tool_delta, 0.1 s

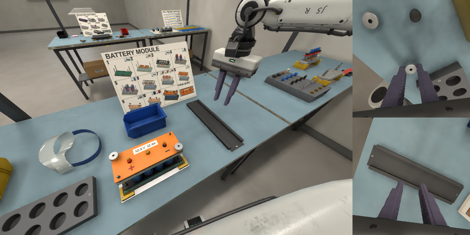R 179 278 376, 0 100 0, -71 0 71, 33. L -466 396 -74, 34 94 2, -6 0 100, 24. Base. Camera 425, 0 71 70, 100 0 0

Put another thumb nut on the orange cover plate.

R500500500 L474510481500500500491 B500500500
